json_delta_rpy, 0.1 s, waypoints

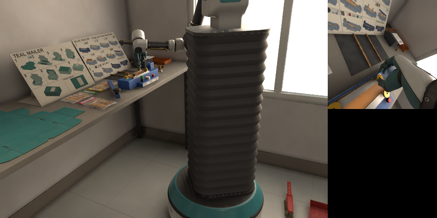R 391 -422 872, 1 0 -100, -5 -100 0, 19, tips 14 33 122, 24 68 125, 6 68 125, -10 40 63, -22 40 57. Base. Camera 405 1292 1277, -9 -92 -38, -99 11 -5

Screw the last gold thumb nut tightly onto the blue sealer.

{"arm": {"position": {"x": -1.9, "y": 2.4, "z": -4.2}, "rotation": {"roll": 0.4, "pitch": 0.4, "yaw": 40.0}, "grip": 0.38, "thumb": {"thumb_x": 2.1, "thumb_y": -14.9, "thumb_z": 2.0}, "index": {"index_x": 0.2, "index_y": 1.2, "index_z": 0.1}, "middle": {"middle_x": 0.1, "middle_y": 1.0, "middle_z": 0.2}, "ring": {"ring_x": 0.0, "ring_y": 0.1, "ring_z": 2.9}, "little": {"little_x": 0.5, "little_y": -0.3, "little_z": 2.2}}, "base": {"forward": 0.8, "left": -0.2, "turn_left": 0.0}}
